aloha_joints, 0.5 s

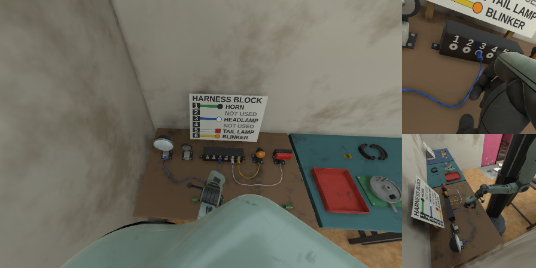R joints 68 -17 113 1 -59 15, 256 -350 60, 17 5 -98, 17 -99 -2, 15, tips 22 32 129, 23 80 131, 8 52 90, -13 48 79. Torso joints 809. Base. Head -51 52. Camera 77 -59 942, 39 -48 -79, -78 -63 0
[1.190, -0.293, 1.980, 0.017, -1.037, 0.266, 0.13, 0.022, 0.032, 0.129, 0.023, 0.080, 0.131, 0.008, 0.052, 0.090, -0.013, 0.048, 0.079, 0.809, 0.000, 0.000, 0.000, -0.891, 0.906]

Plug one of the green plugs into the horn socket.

[1.246, -0.424, 2.022, 0.259, -0.992, -0.230, 0.13, 0.022, 0.032, 0.128, 0.023, 0.080, 0.131, 0.008, 0.052, 0.089, -0.013, 0.048, 0.080, 0.809, 0.000, 0.000, 0.000, -0.891, 0.906]
